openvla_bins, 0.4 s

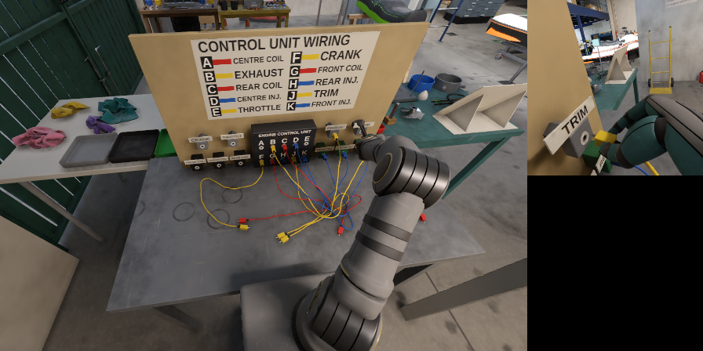R 400 -149 836, -11 -24 96, 99 -10 9, 3, tips 13 30 104, 13 52 105, 6 38 53. Base. Head -8 49. Camera 707, 0 -66 -75

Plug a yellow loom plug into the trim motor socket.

128 128 128 127 128 127 0 128 128 128 128 128 128 128 128 128 128 128 128 128 128
